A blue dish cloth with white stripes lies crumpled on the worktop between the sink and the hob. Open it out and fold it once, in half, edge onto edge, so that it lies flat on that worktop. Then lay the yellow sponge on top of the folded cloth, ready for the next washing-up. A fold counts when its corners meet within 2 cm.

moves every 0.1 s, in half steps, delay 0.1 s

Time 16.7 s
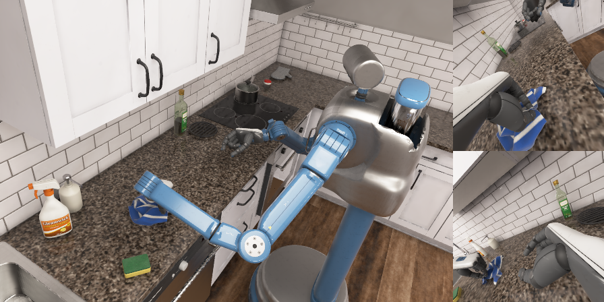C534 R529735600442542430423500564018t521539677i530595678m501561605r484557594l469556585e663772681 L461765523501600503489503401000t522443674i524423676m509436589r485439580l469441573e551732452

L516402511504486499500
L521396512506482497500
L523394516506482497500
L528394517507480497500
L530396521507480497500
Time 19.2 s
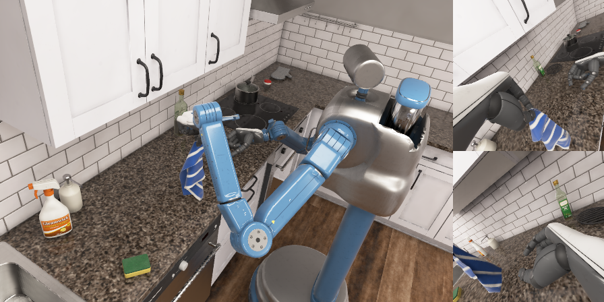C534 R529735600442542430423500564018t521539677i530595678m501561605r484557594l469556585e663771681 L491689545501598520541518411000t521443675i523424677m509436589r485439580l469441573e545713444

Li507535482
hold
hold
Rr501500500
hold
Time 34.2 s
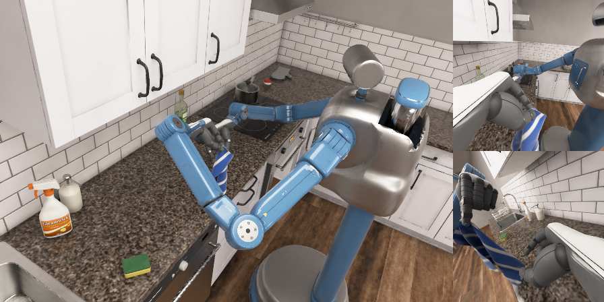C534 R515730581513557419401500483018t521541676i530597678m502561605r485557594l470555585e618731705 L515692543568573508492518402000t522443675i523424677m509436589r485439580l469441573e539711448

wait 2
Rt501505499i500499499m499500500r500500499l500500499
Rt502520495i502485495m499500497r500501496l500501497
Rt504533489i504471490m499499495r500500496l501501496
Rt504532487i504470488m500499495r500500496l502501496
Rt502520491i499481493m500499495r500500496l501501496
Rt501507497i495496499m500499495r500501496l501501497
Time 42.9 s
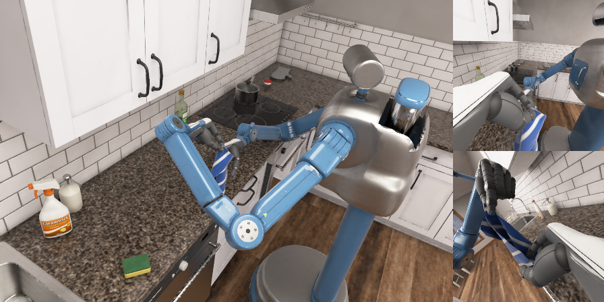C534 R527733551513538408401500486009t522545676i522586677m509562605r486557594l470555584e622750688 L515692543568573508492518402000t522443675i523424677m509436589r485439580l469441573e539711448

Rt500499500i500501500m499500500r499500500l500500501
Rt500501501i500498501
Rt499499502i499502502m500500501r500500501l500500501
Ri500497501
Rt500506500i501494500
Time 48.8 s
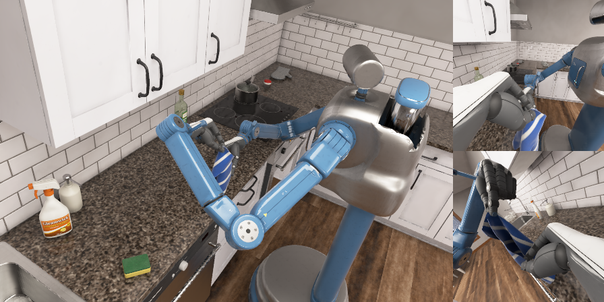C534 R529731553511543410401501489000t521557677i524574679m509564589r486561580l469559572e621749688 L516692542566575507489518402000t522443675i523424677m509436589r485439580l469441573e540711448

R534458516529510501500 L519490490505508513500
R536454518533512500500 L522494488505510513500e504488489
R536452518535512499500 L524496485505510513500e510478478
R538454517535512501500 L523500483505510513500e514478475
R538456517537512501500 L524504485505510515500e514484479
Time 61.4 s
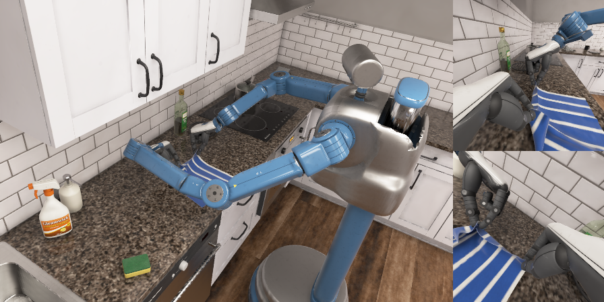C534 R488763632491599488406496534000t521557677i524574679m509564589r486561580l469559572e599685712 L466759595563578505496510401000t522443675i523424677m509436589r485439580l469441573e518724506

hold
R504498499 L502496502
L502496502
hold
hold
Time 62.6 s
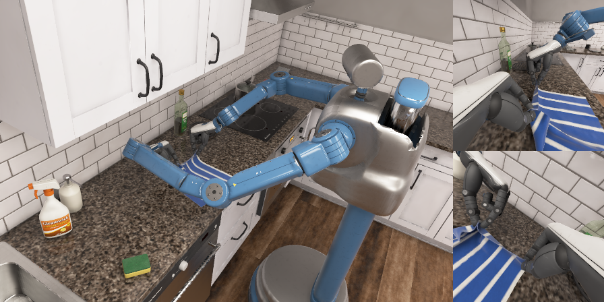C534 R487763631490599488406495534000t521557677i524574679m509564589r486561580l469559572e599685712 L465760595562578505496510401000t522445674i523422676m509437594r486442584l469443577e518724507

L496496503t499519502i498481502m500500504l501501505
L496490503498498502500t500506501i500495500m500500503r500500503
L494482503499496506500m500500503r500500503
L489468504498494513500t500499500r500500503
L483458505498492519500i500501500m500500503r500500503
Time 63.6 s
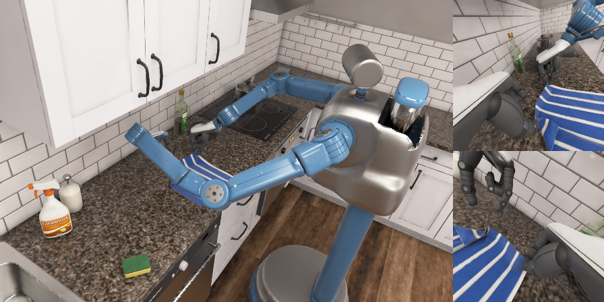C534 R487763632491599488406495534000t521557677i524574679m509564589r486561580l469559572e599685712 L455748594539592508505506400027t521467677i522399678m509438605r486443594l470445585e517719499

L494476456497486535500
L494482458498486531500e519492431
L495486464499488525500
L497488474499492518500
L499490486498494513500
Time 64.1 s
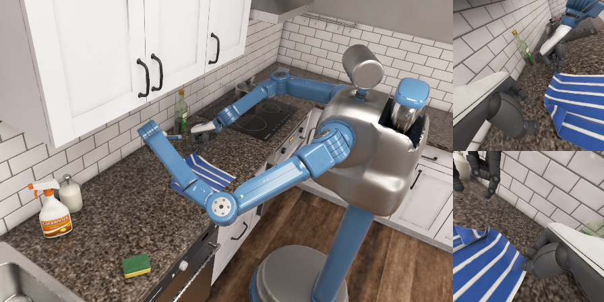C534 R488763631491599488406495534000t521557677i524574679m509564589r486561580l469559572e599686712 L451743583511599508515506401027t521467677i522399678m509438605r486443594l470445585e522717479

L503494493
L504498499500500502500
hold
hold
hold
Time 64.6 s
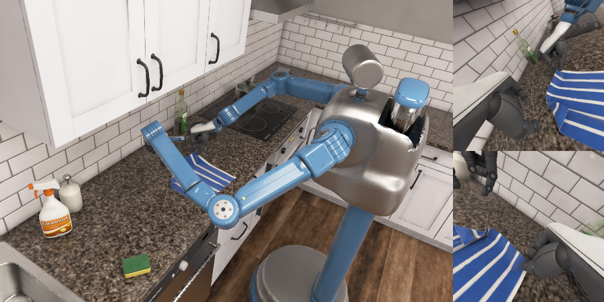C534 R487763631491599488406495534000t521557677i524574679m509564589r486561580l469559572e599686712 L450743582507599508517507402027t521467677i522399678m509438605r486443594l470445585e524717475

hold
hold
L502496500
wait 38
L507498503498504502500t500499500i500501500
R502498502498500500500 L511500504496508503500t500495500i500505500
L516504507493514505500
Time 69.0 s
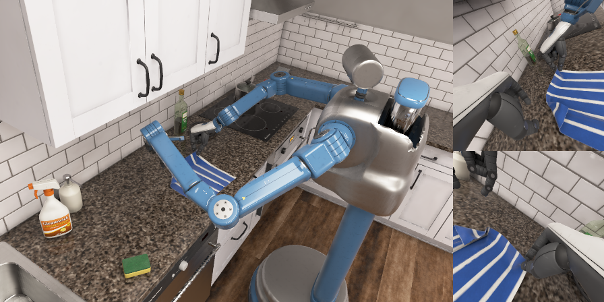C534 R487763631491599488406495534000t521557677i524574679m509564589r486561580l469559572e599686712 L450743582507599508516507401027t521467677i522400678m509438605r486443594l470445585e524717475

R504498501496500503500 L518506511489522506500t500495500i499505500
R504496501496500503500 L525508514487528509500t500496500i499505500
R505498503494500503500 L529508515487532509500t500501500i500501500
R502498502494500501500 L529510515486534511500t500491498i501510498m500500498r500500498l500499499
R504498501494500501500 L529510515486534511500t500499500i500503500m500499500r500501500l500499500
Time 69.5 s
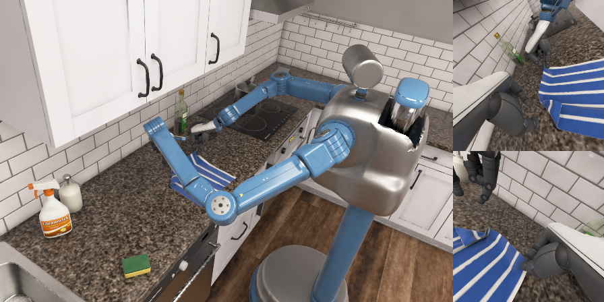C534 R487763632489598485406495534000t521557677i524574679m509564589r486561580l469559572e600687713 L455746584501600498495498400018t522461677i521406678m509438605r486443594l470445585e521716480

R502496502494500503500 L529512515485534509500t500496499i500504499m500499500r500501500
R503496504494500503500 L529510513485534509500t501489497i501511497m500500497r500500497l501500498
R502498502494500503500 L529510513485534509500t500499500i500501500m500500501r500499500l501501500
R504498501 L529510515485534509500t500503501i499496501
R504498501494500501500 L529512515485534509500r500500502
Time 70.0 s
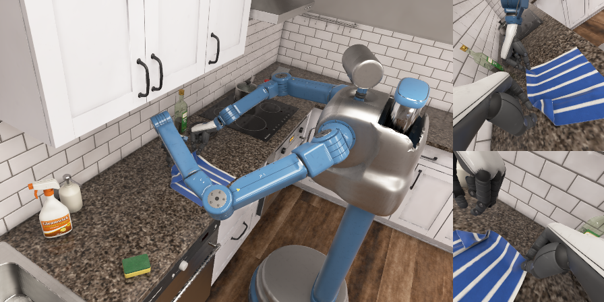C534 R487763632488597481406495534000t521557677i524574679m509564589r486561580l469559572e602689715 L461749587489599487466484407002t522451674i523417676m509438603r486443592l470444583e518715486

R504498501494500501500 L531512512486534511500l500500501
R504500501494500503500e505504503 L531510512486534511500
R504498501494500503500 L531512514485534509500i500499500
L529516513487530509500m499501500
R503498504496500501500 L529522513489526508500
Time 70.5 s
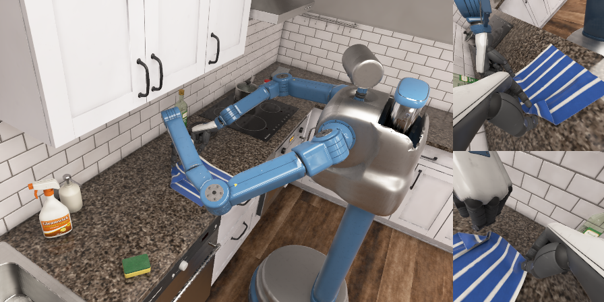C534 R487763631486596476406495534000t521557677i524574679m509564589r486561580l469559572e604689716 L467753590474595481441469425013t522458676i522409678m509438606r486443594l470445585e516714492

L525530512491520506500
R504498499496500503500 L523538514493514503500
L518544511496508501500i500499500
L514546510
R502496502 L509540504m499500499
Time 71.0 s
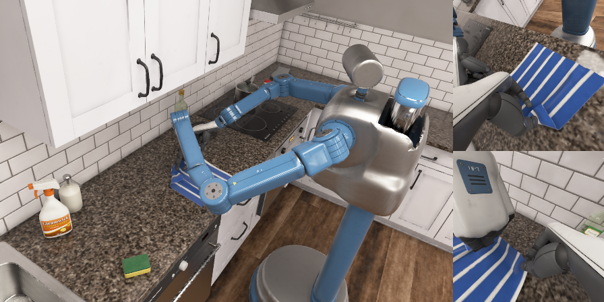C534 R488763631485595474406495534000t521557677i524574679m509564589r486561580l469559572e606691717 L472762593466592479432461438013t522458676i522409678m508438606r486443594l470445585e517717495

L507530503
L504518501500500502500i501499500
L504510501m499500500
L502504500
Lm499500500
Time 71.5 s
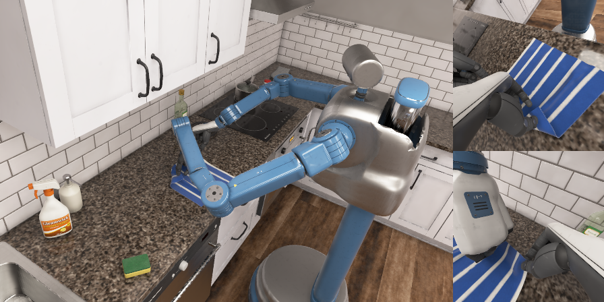C534 R488763632485595474406495534000t521557677i524574679m509564589r486561580l469559572e606691717 L473770593466592479432461439014t522458676i524409678m507438606r486443594l470445585e518720495

Li501499500
L504496501
Lm499500500
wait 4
Lm499500500
Lt500504501i502496501
L502498500
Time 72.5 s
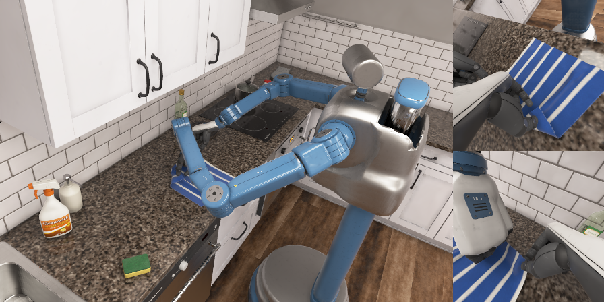C534 R487763632485595474406495534000t521557677i524574679m509564589r486561580l469559572e606691717 L473770593466592479432461439014t522458676i525409678m506438606r486443594l470445585e518720495

L500498500498500502500t500504500m499501500
L498498498497500505500i501498500
L496498499495500505500
L493498495495500505500
L492498491
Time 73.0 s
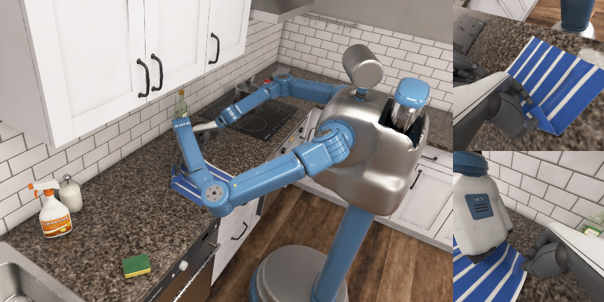C534 R488763632485595474406495534000t521557677i524574679m509564589r486561580l469559572e606691717 L472770593464591477433458439020t521463676i528405678m505438606r486443594l470445585e518720495

L489496488
L487496486
L487494486
L488494488i499500500
L490492492i498500500m501500500
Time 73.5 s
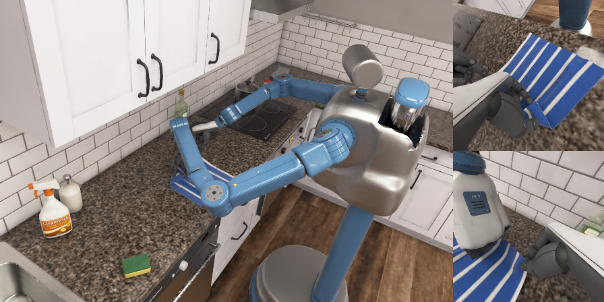C534 R488763632485595474406495534000t521557677i524574679m509564589r486561580l469559572e606691717 L469770590463590476433457440020t521463676i528404678m505438606r486443594l470445585e518719494

L495494495
L499494496i498500500m502500500
hold
Li498501500
Lm501500500
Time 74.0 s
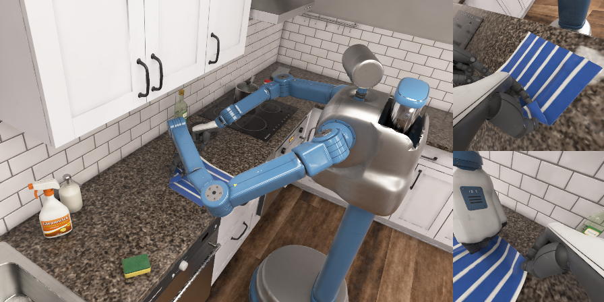C534 R488763632485595474406495534000t521557677i524574679m509564589r486561580l469559572e606691717 L467769588463590476433457440020t521463676i525404678m507439606r486443594l470445585e518718493

hold
Li499500500
Li499500500
Li498500500m501499500
hold
L502498502
L502502502i498501499
L500502498
L497502494i499500500
L495500493
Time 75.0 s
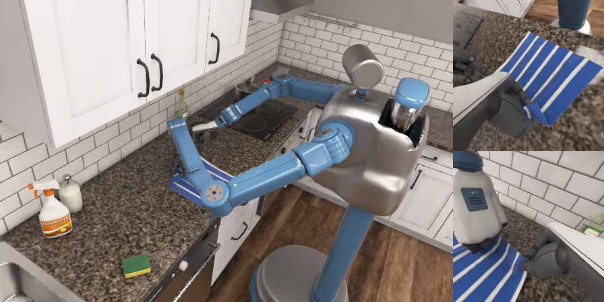C534 R488763632485595474406495534000t521557677i524574679m509564589r486561580l469559572e606691717 L466770588463590476433456440020t521463676i522405678m509438606r486443594l470445585e518718493

L495500493
L497498493
L499496496
hold
hold
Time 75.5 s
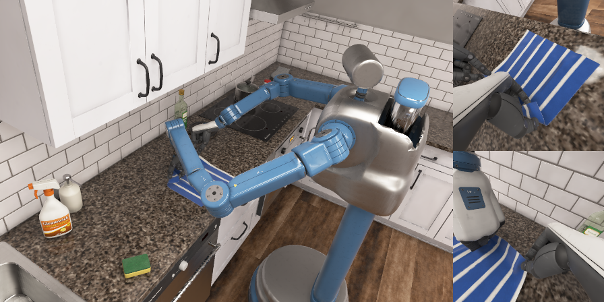C534 R487763632485595474406495534000t521557677i524574679m509564589r486561580l469559572e606691717 L465770586463590476433457440021t521463676i522404678m509438606r486443594l470445585e518718493

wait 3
Li500501499
L504498501t500497500i500504499
L507498503t500496499i500505499m500500499l500500499
L507500505t501484496i502516496m500500496r500499497l500499497
L507498505t500499500i499500500m500501500r500500501l501500500
L507498505t500500501i499499501m500500501r500500501l501500501
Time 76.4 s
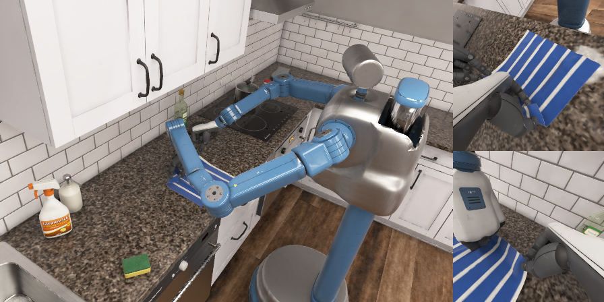C534 R488763632485595474406495534000t521557677i524574679m509564589r486561580l469559572e606691717 L465770587463590476433456440016t522460676i522408677m509438605r486443593l470445584e518718493

L507498505t499503503i499497503
L507500505t499496501i500506501
L507500505t500496500i500504500
L507498505t500494500i500506500
L507498505t500495500i500505500
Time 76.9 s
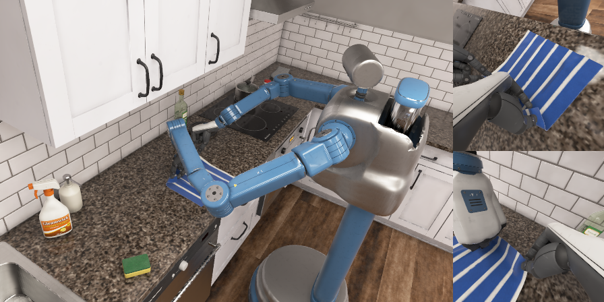C534 R488763632485595474406495534000t521557677i524574679m509564589r486561580l469559572e606691717 L466771588463590476433456440006t521454677i522414678m509438605r486443594l470445585e518719493

L507498505i501505500
L507498503t500495500i501506500
Lt500495500i501505500
Li500505500
Lt500495500i501506500
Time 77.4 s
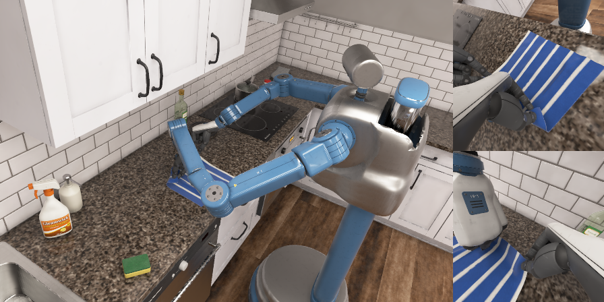C534 R488763632485595474406495534000t521557677i524574679m509564589r486561580l469559572e606691717 L467771589463590476433456440000t521446677i523422679m509438605r486443594l470445585e518719494

Lt500495500i501506500
Lt500494500i501506499
Lt500493499i501506498
Lt501487496i502513496m500500499r500500499l500500499
Lt503473489i505529488m500500496r500500496l500500497
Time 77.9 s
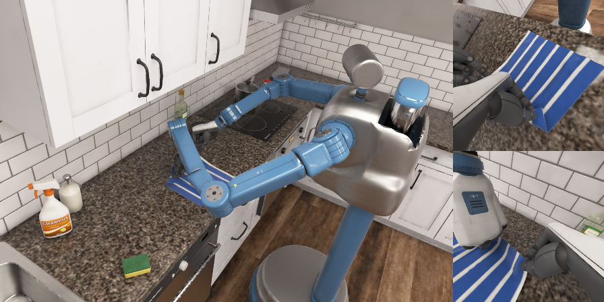C534 R488763632485595474406495534000t521557677i524574679m509564589r486561580l469559572e606691717 L467771589463590476433456440000t521444678i523424679m509438605r486443594l470445585e518719494

Lt505460482i508542480m500500495l501500496
Lt505457480i508543478m500500495r500500496l501499496
Lm500500496r500500496l501499496
Lm500500496r500500496
Lm500500496r500499496l501499497
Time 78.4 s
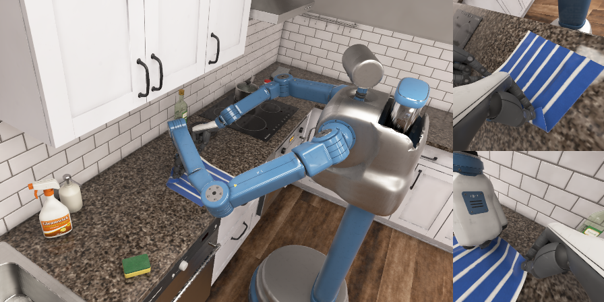C534 R488763632485595474406495534000t521557677i524574679m509564589r486561580l469559572e606691717 L467771589463590476433456440000t520443677i524426679m509438599r486443589l470444580e518719494

Lm500500496r500499496l500499497
Lm500500496r500499496l500499497
Lm500500496r499499496l500499497
Lm500500496l500499497
Lm500499497r499498498
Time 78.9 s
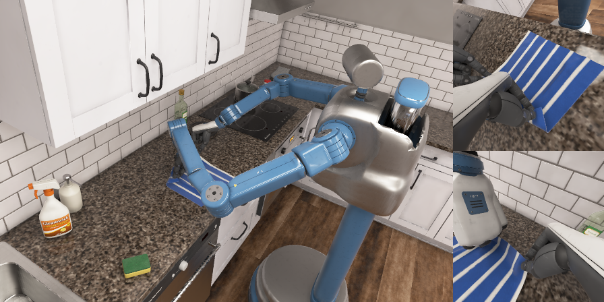C534 R488763632485595474406495534000t521557677i524574679m509564589r486561580l469559572e606691717 L467771589463590476433456440000t520443677i524426679m509438593r486442582l470442575e518719494

Lm500498498r500498498l500499498
hold
Lm500499499r500498499
hold
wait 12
L500492502
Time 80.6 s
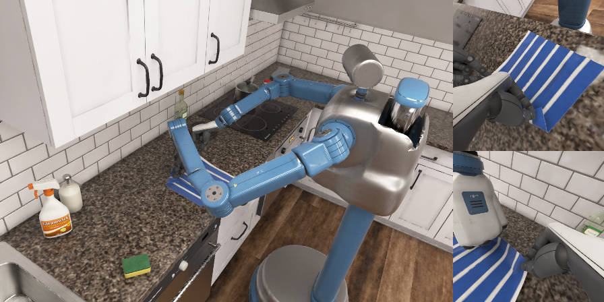C534 R488763632485595474406495534000t521557677i524574679m509564589r486561580l469559572e606691717 L467771589463590476433456440000t520443677i524426679m509436589r486439580l469441572e518719494

L496486503
L492478502
L488474500
L488476502
L494484501
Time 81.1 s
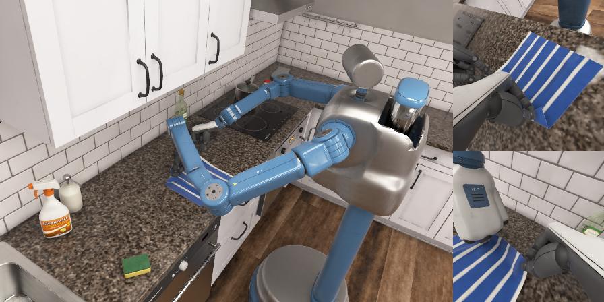C534 R488763632485595474406495534000t521557677i524574679m509564589r486561580l469559572e606691717 L465768589463590476433456440000t520443677i524426679m509436589r486439580l469441572e517717495

L500490500
hold
hold
L502498502
hold
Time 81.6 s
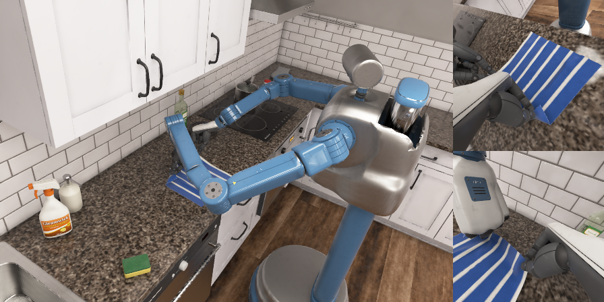C534 R488763632485595474406495534000t521557677i524574679m509564589r486561580l469559572e606691717 L464766589463590476433457440000t519443677i524426679m509436589r486439580l469441572e516716495

hold
hold
hold
hold
hold
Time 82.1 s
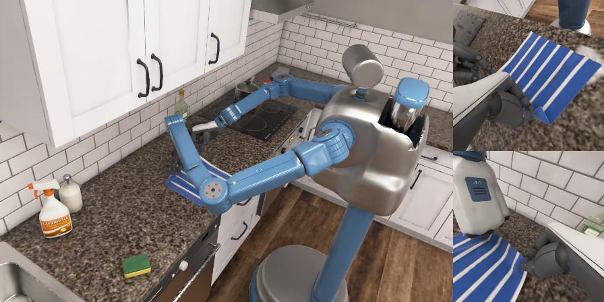C534 R488763632485595474406495534000t521557677i524574679m509564589r486561580l469559572e606691717 L464766589463590476433456440000t518442677i524426679m509436589r486439580l469441572e516716495

hold
hold
hold
hold
hold
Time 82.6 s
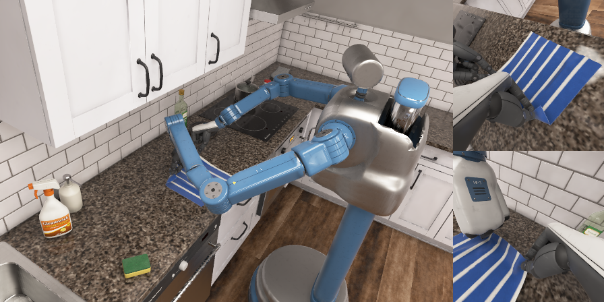C534 R488763632485595474406495534000t521557677i524574679m509564589r486561580l469559572e606691717 L464766589463590476433456440000t518442677i524426679m509436589r486439580l469441572e516716495

hold
hold
hold
hold
hold
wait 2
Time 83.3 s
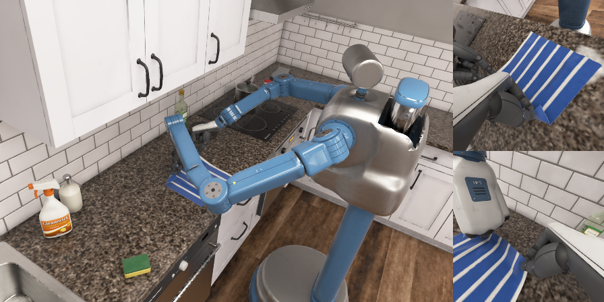C534 R488763632485595474406495534000t521557677i524574679m509564589r486561580l469559572e606691717 L464766589463590476433456440000t518442677i524426679m509436589r486439580l469441572e516716495

hold
hold
hold
hold
hold
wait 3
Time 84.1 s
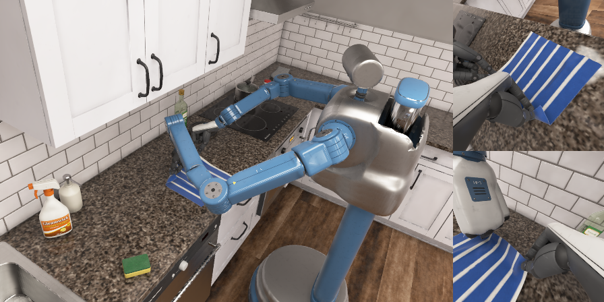C534 R488763632485595474406495534000t521557677i524574679m509564589r486561580l469559572e606691717 L464766589463590476433456440000t518442677i524426679m509436589r486439580l469441572e516716495

hold
hold
R502498500502500500500 L500494498500504500500
L495492497500508498500
R500498500504502497500 L489490494501514496500
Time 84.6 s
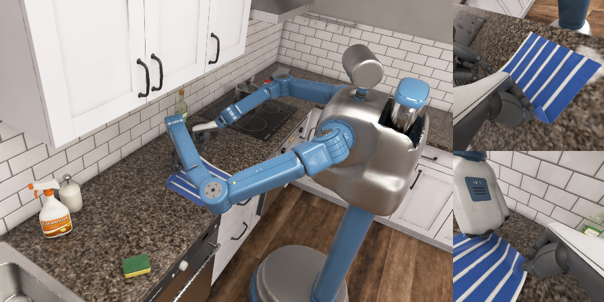C534 R487763632485595474406495534000t521557677i524574679m509564589r486561580l469559572e605690717 L464766589463590476432457441000t518442677i524426679m509436589r486439580l469441572e516716495

R500498502504504497500 L482488493500518492500
R500498500506504499500 L476486490500524490500
R498498502508506498500 L472486491500528488500
R494500503507506497500 L470488492502532487500
R493500505507506497500 L470490492502532487500
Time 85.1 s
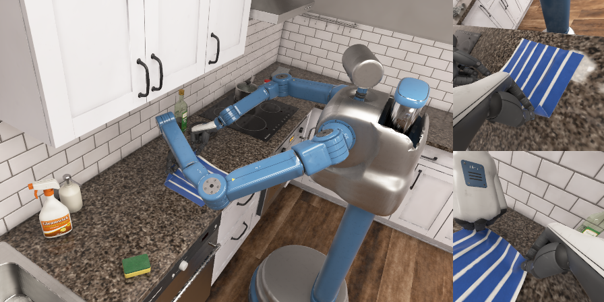C534 R487764632486597479407495537000t521557677i524574679m509564589r486561580l469559572e603690715 L458764587466593484419463454000t518442677i524426679m509436589r486439580l469441572e514713499

R491502508509506496500 L468496492500532488500
R489502508509508496500 L467502496500530490500e478466547
R487502509507506497500 L469504500500528492500e478460545
R487500509507506497500 L475504499499522494500e482468544
R493498507506504499500 L484500499499516494500
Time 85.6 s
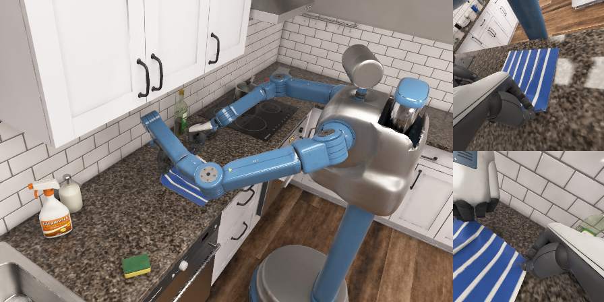C534 R483765634489598486409495542000t521557677i524574679m509564589r486561580l469559572e598688710 L449764586473596495406473479000t518442677i524426679m509436589r486439580l469441572e510706507

R496498503504502499500 L492500500499510496500
R500498502 L498498500
L502498500
hold
hold
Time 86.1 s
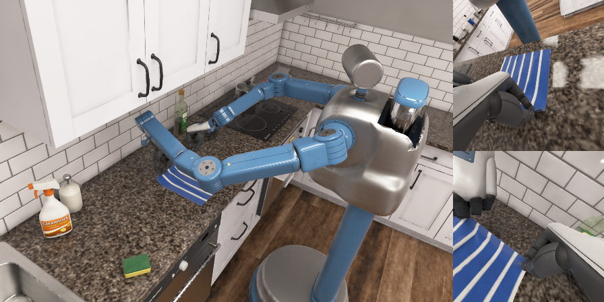C534 R482765635490599489410495543000t521557677i524574679m509564589r486561580l469559572e596687708 L446765586477597496404476487000t517441677i524425679m509436589r486439580l469441572e508704512

hold
hold
hold
hold
R511494496 L511492496500504502500
R520490490 L524488487500506502500e497490484
